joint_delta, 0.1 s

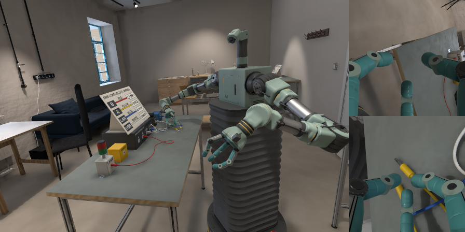R joints 20 74 -36 64 -91 116 -158, 328 -487 48, -8 77 -63, 6 -63 -77, 16, tips 0 -17 145, 13 7 145, -13 8 145. L joints -11 62 22 129 79 -75 -142, 465 421 189, 78 -14 -62, 61 -11 79, 46, tips 0 31 147, 26 -15 146, -27 -15 146. Torso joints 421. Base. Camera 766 1011 546, -28 -92 -27, -95 31 -9

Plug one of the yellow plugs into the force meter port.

R500500500500500500500502t500498502i504503502m496501502 Lt500500500i499500500m500500500 B500500500
